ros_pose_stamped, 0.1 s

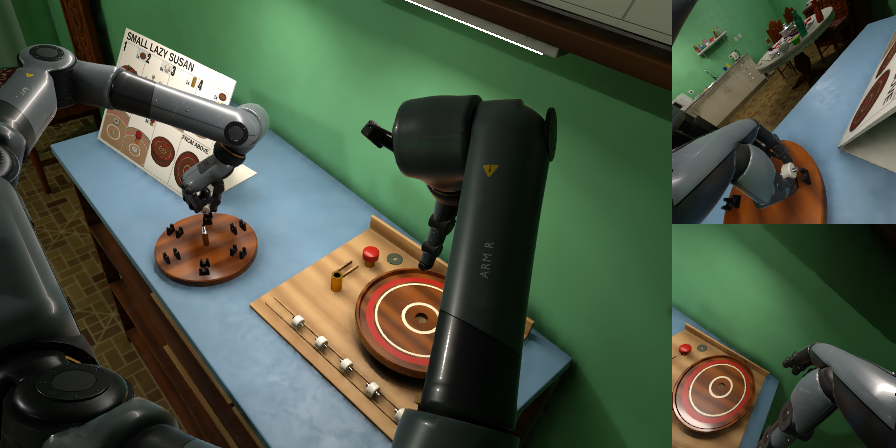R 556 -242 338, 0 0 -100, 100 0 0, 96, tips 17 -13 122, 29 106 123, 6 107 125, -18 107 121. L 445 322 62, 0 0 -100, 97 -24 0, 7, tips 16 -31 123, 25 -62 125, 6 -45 64, -14 -43 56. Base. Camera 126 -526 776, 47 59 -65, 80 -60 4
right_pose: {position: {x: 0.5563, y: -0.2415, z: 0.3375}, orientation: {x: -0.707, y: -0.707, z: 0.000, w: 0.000}}
right_gripper: {position: 0.0960}
right_thumb: {thumb_x: 0.0168, thumb_y: -0.0126, thumb_z: 0.1220}
right_index: {index_x: 0.0291, index_y: 0.1060, index_z: 0.1235}
right_middle: {middle_x: 0.0056, middle_y: 0.1069, middle_z: 0.1246}
right_ring: {ring_x: -0.0180, ring_y: 0.1068, ring_z: 0.1211}
left_pose: {position: {x: 0.4445, y: 0.3224, z: 0.0623}, orientation: {x: -0.788, y: -0.616, z: -0.002, w: 0.001}}
left_gripper: {position: 0.0065}
left_thumb: {thumb_x: 0.0160, thumb_y: -0.0305, thumb_z: 0.1232}
left_index: {index_x: 0.0249, index_y: -0.0621, index_z: 0.1247}
left_middle: {middle_x: 0.0056, middle_y: -0.0450, middle_z: 0.0637}
left_ring: {ring_x: -0.0135, ring_y: -0.0426, ring_z: 0.0565}
base: {forward: 0.0000, left: 0.0000, turn_left: 0.000}

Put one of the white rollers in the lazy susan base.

right_pose: {position: {x: 0.5566, y: -0.2417, z: 0.3373}, orientation: {x: -0.707, y: -0.707, z: 0.000, w: 0.000}}
left_pose: {position: {x: 0.4452, y: 0.3228, z: 0.0602}, orientation: {x: -0.776, y: -0.631, z: -0.001, w: 0.001}}
left_gripper: {position: 0.0000}
left_thumb: {thumb_x: 0.0196, thumb_y: -0.0454, thumb_z: 0.1191}
left_index: {index_x: 0.0239, index_y: -0.0483, index_z: 0.1193}
left_middle: {middle_x: 0.0056, middle_y: -0.0450, middle_z: 0.0636}
left_ring: {ring_x: -0.0134, ring_y: -0.0424, ring_z: 0.0566}
